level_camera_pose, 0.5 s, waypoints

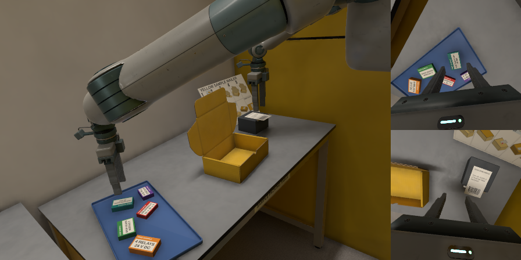R 250 422 1227, 0 100 0, 59 0 80, 61. L -316 493 786, 1 100 -1, -8 1 100, 68. Base. Camera 584, -5 38 92, 99 12 0
R563606557500600500559500580061 L421623447501600499492501600068 B500500500

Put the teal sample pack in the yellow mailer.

R562606557500600500559500580061 L418624446500600499486501599068
